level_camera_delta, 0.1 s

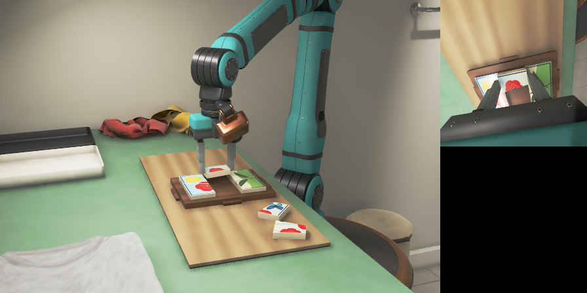R -12 405 1118, 0 100 0, 96 0 28, 57. Camera 459, 0 31 95, 100 1 0

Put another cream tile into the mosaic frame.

R500504499500500500494
